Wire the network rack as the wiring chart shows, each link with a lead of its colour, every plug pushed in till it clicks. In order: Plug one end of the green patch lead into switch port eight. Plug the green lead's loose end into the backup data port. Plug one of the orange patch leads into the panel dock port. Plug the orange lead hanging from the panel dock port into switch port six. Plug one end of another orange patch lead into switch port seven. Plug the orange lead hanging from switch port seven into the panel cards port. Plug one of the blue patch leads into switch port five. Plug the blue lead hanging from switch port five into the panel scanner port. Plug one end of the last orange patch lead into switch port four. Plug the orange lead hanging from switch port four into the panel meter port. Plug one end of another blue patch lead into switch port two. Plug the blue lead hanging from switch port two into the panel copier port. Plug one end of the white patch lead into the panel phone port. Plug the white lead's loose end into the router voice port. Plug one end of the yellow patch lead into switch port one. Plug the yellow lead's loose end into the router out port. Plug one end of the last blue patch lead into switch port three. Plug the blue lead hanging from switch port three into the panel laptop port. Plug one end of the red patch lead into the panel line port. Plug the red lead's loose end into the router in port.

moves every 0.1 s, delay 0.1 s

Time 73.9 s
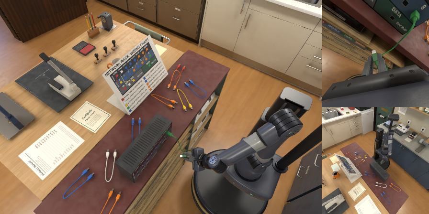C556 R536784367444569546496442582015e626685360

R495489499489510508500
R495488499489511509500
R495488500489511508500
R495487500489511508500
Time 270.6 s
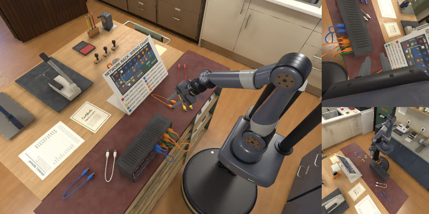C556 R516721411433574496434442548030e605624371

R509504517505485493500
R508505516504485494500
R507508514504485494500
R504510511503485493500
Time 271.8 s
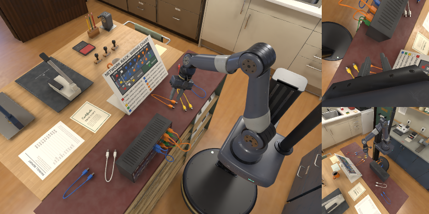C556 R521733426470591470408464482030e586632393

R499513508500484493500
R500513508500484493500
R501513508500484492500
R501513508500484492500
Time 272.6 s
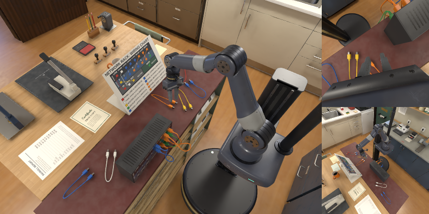C556 R521745433507593463421483441030e569645406

R501512507499486492500
R501512508499486491500
R501511509499486491500
R500512509499486490500
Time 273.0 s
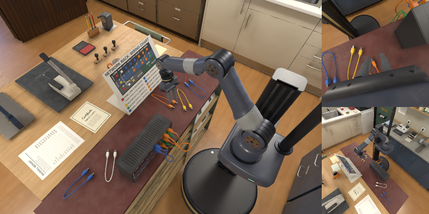C556 R521750437527590465434491425030e560654410

R500513510498486490500
R500514510498487490500
R500515509499488491503
R498515506499491493500
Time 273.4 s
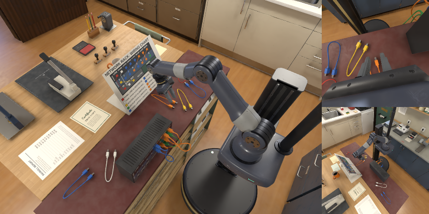C556 R521756442546584470450497413030e552666413

R497516505499494495497
R497516504500497497500
R497516502
R498512501
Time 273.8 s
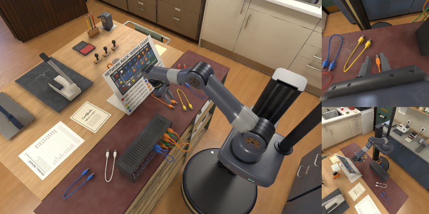C556 R520763445556579474459500409028e546676415

R499508501
R500505500
hold
hold
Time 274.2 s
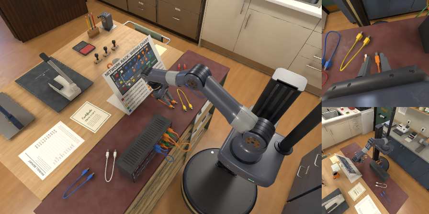C556 R519767445556579475459500409028e545679416

hold
R500499500
hold
R501501499
R501503498
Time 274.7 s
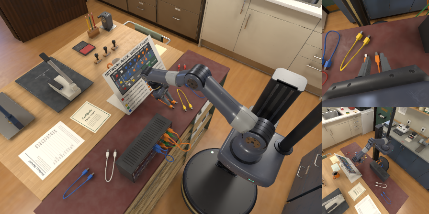C556 R519767446556579475459500409028e545680416

R501504499
R500505499
R501505499
R501505499
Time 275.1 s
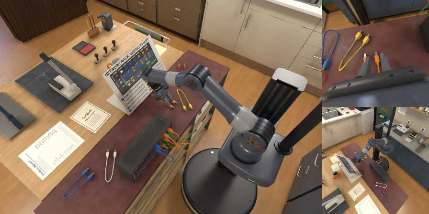C556 R519769445556579475459500409028e544681416

R501505500
R501505500
R501505499
R501504499
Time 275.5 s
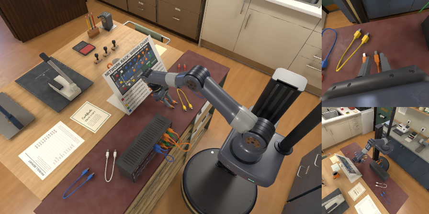C556 R519772446556579475459500409028e544682416

R501504499
R501505499
R501505499
R500504499
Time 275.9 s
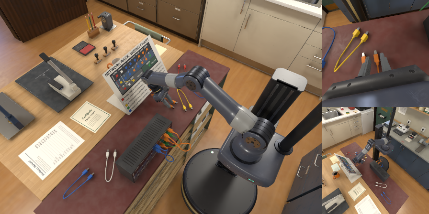C556 R519774446556579475459500409028e544683417

R500504499
R501504499
R501502500
R501501500
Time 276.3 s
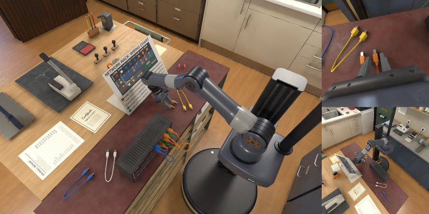C556 R519776445556579475459500409028e543685417

hold
R501500499
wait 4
R501499498
hold
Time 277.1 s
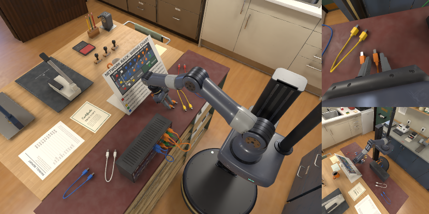C556 R519777446556579475459500409028e543685417

hold
hold
R501499499500500499472
hold
hold
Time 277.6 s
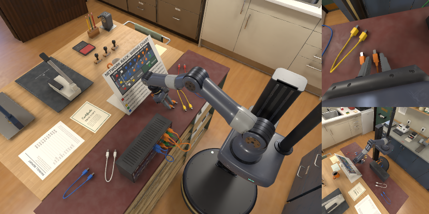C556 R519777445556579475459500409023e543685417

hold
hold
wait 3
R500497499
R501495499
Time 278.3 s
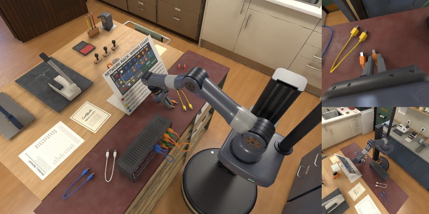C556 R519777445557578475459500409013e543685417

R501491499
R501487499
R501483499500499501500
R501479499500498501500
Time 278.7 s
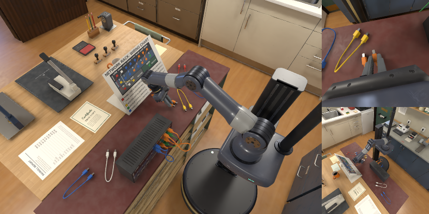C556 R519772445556579475459500409013e544683417

R501475500500496501500
R502472500500495501500
R503468500501493501500
R504465500501491502500
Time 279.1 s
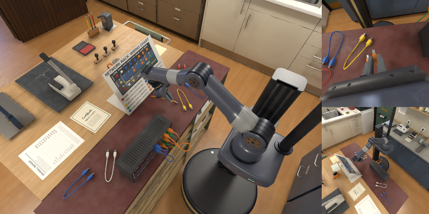C556 R520762446556580478465500406013e546675414

R505465501501490502500
R505466502501490502500
R504467502501490503500
R504467501501490503500
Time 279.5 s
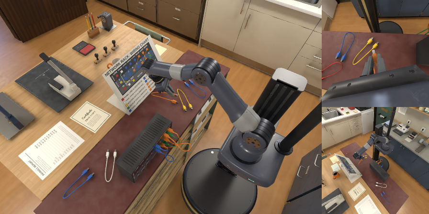C556 R521747446556582488479500402013e550664409

R503467500502490502500
R502467500502490502500
R502468500502490503500
R503468500502490503500
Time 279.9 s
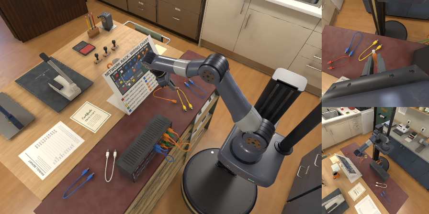C556 R522733447554584498494502400013e555654404

R502468500503489502500
R500468501503489502500
R500468500503490503500
R502467500504490503500
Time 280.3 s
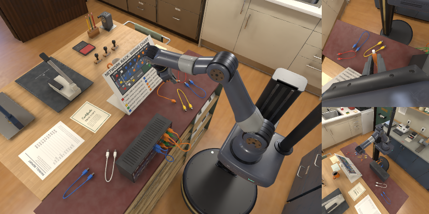C556 R523719447550586510510506401013e561646398

R503466499504489502500
R502468499504490502500
R502468498504490502500
R502467498504489502500
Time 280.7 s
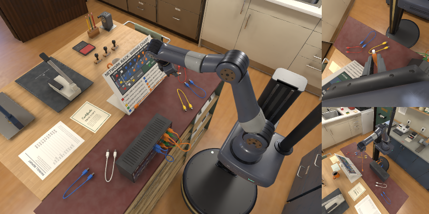C556 R523705447544587522525512404013e568639392

R501467497504489502500
R500467496504489501500
R500469492504488500500
R500471488504487500500
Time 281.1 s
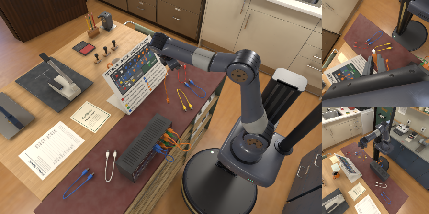C556 R523691446537586534540518410013e575634386

R500472484503487500500
R499472480503486499500
R499474479503486499500
R498474480504486499500
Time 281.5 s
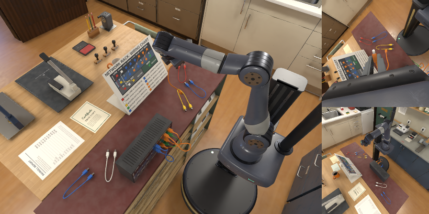C556 R523679439529584546558522422013e582629379

R498474480504486499500
R498474479504486499500
R499475479504486499500
R500476480504487499500
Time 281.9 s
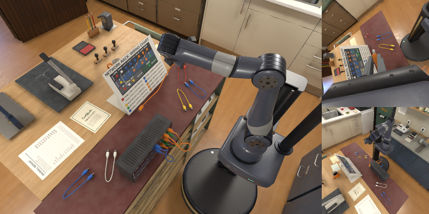C556 R522668430520581556574526437013e590626372

R500479483504489500500
R499484487503491500500
R499488491502493500500
R500493494501496500500
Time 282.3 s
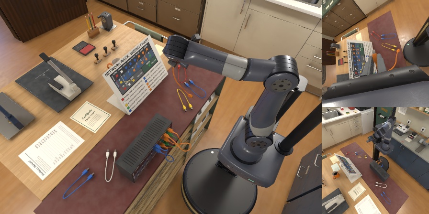C556 R522660423511577562583528451013e597625369

hold
R500499500
hold
hold
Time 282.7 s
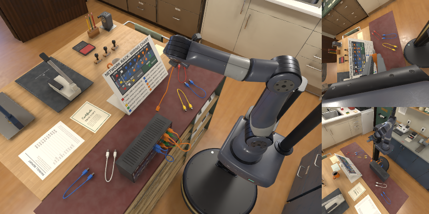C556 R522659423509577563584528453013e598624368

hold
hold
hold
R500500500
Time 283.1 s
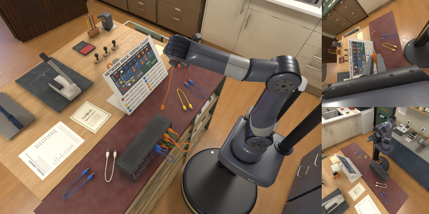C556 R522659423509577563584528453013e598624368

hold
hold
B501504500
B505516500
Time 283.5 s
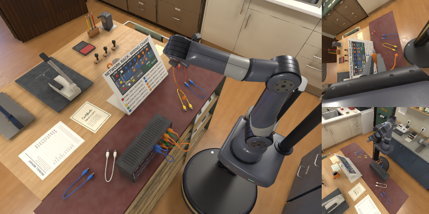C556 R522659423509577563584528453013e598624368

B510530500
B514539500
B513538501
B509527501
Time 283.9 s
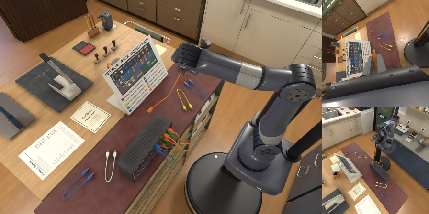C556 R531659411509577563584529453013e605624358

hold
hold
hold
hold
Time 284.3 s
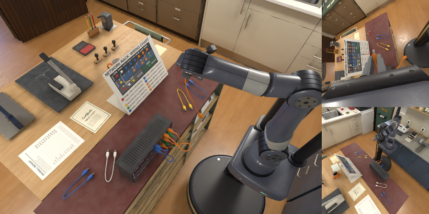C556 R533659408509577563584528453013e609624353

hold
hold
hold
R499500496500499500500
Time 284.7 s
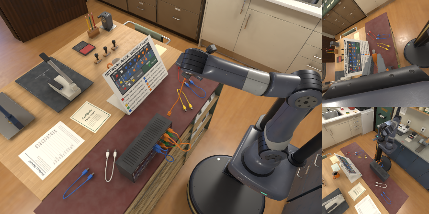C556 R533659407509577563584528453013e609624353

R498499492500497499500
R496499486501494498500
R494499480502492497500
R492498474502489496500
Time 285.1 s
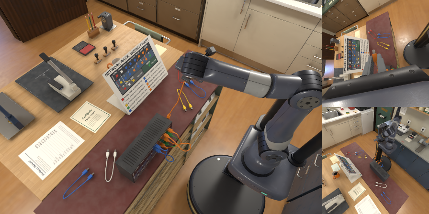C556 R531659403507576564587527459013e610624352

R491498469502487495500
R491498467502486495500
R490498465502486495500
R491499465502486494500
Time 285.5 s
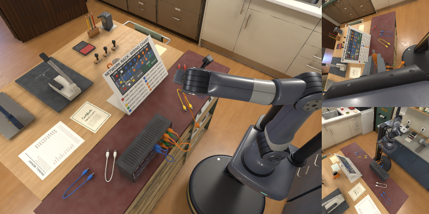C556 R528658389499574568595521478013e612624350

R492501466503486494500
R491503466503486495500
R490504465503487495500
R489506465504487494500
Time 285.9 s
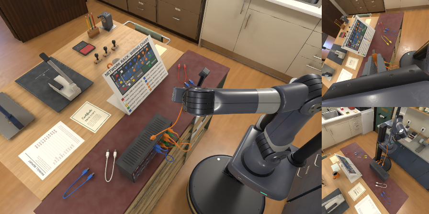C556 R524658374491571570599514499013e612624348

R489507468504487494500
R488507469504487494500
R487507469504488494500
R487507468504489494500
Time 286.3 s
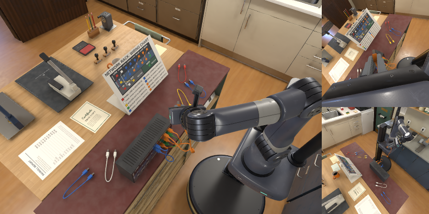C556 R519661360484567572598504518013e609625345

R489507468505489494500
R491509472505489493500
R493513477506491492500
R495518483507493491500
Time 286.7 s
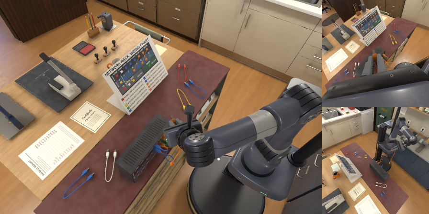C556 R514665347479564574594492534013e603626341

R497523488507494490500
R499527494508495489500
R501530497508496487500
R502530499508497487500
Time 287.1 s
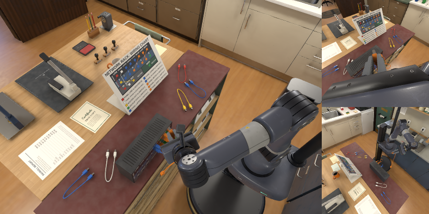C556 R513676342482557580588473539013e598628336

R503530501509497487500
R503529502509497487500
R503529501508497487500
R502529500508497487500
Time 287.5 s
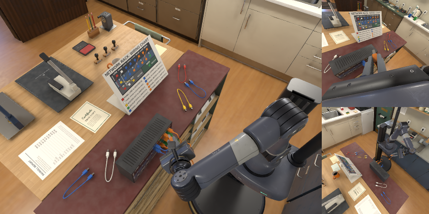C556 R514689343489549586579451538013e591631332

R501528499508497488500
R500517499505498493500
R500506500
hold
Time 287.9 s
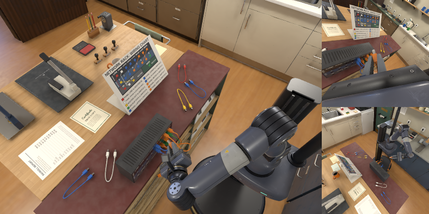C556 R514698342492542590570438535013e584635327

hold
hold
hold
hold
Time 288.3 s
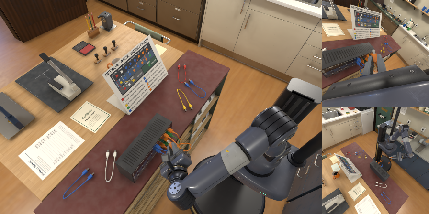C556 R514698342492543590570438536013e584635327

R501499501
hold
R500499501
hold
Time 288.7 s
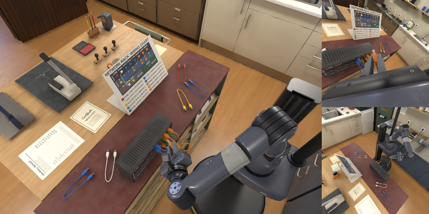C556 R514698342492543590570438536013e584635327

hold
R501512500504498494500
R501524500507497489500
R500531499509497486500
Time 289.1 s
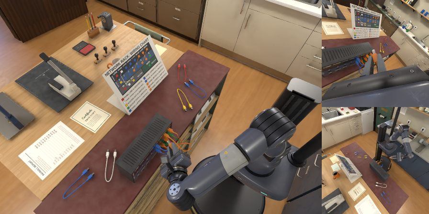C556 R514702342492540592565433535013e583636326

R501531499509497486500
R502532500509497486500
R501533501509497486500
R501533503508497487500
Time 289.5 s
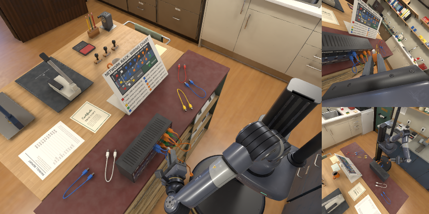C556 R514715342496528596548416526013e574644320

R501534504508497487500
R500533505508498487500
R499533504507498488500
R498532504507498488500
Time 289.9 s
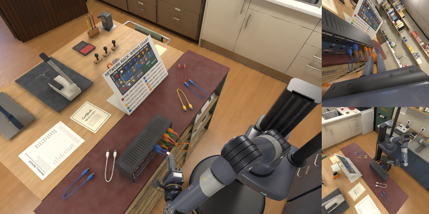C556 R514730343497516599530406516013e564655314

R498533504507498488500
R497534504506498489500
R496534504506498490500
R496532504505499491500
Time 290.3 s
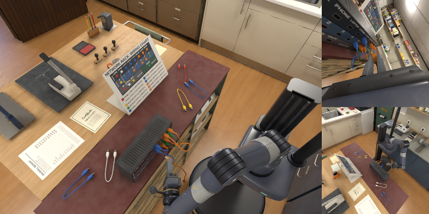C556 R513745345496507600513401507013e556668310

R494530505504499492500
R492524507503499494500
R491519508502499495500
R490513509
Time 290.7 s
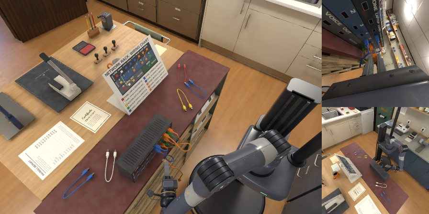C556 R509757347495501600501400501013e549681308

R489509511
R488506511500499500500
R488505509
R489504508
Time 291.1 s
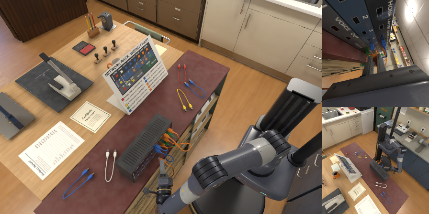C556 R504761351494501600500400501013e545687311

R490503507
R493501506
R495500505
R496500503
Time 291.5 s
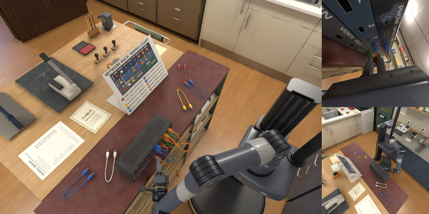C556 R500762354494501600500400501013e543690313

R498500502
R499499501
hold
hold
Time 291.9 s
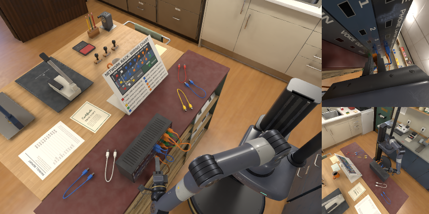C556 R499763354494501600500400501013e543690314

hold
hold
hold
hold
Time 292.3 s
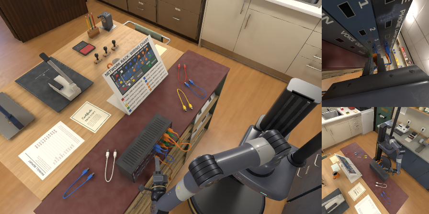C556 R499762354494501600500400501013e543690314

hold
hold
hold
hold
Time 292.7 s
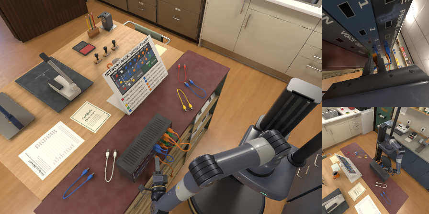C556 R499762354494501600500400501013e543690314

hold
hold
hold
hold
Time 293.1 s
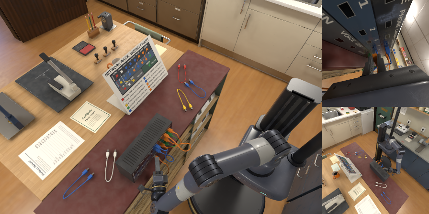C556 R499762354494501600500400501013e543690314

hold
hold
hold
hold
